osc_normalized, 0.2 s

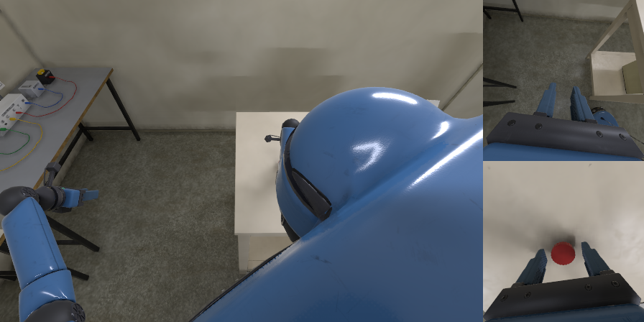R 368 -674 32, 0 0 -100, 53 -85 -1, 68. L 723 9 207, 31 -48 -82, -84 -54 0, 30. Base. Head -48 52. Camera 81 -57 876, 41 -46 -79, -74 -67 0

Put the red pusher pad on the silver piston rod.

[0.005, -0.001, -0.012, 0.000, 0.000, 0.000, -0.44, 0.000, 0.000, 0.000, 0.000, 0.000, 0.000, 0.35, 0.000, 0.000, 0.000, 0.000, 0.000]
